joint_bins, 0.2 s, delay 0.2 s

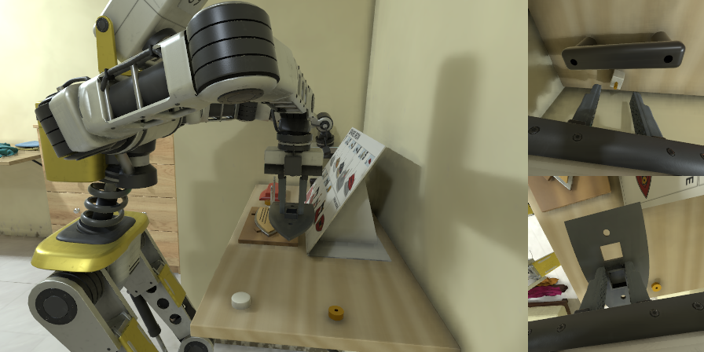R joints 110 31 -106 111 -76 78 -8, 388 -87 142, 1 0 -100, 100 -10 1, 27. L joints 92 52 -106 52 -94 71 -107, 568 518 72, 17 23 -96, -94 33 -8, 42. Torso joints 381. Base. Camera 340 -710 363, -2 97 -24, 100 2 2

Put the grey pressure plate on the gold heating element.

130 99 136 114 137 129 142 38 129 128 128 129 128 129 128 98 127 128 128 128
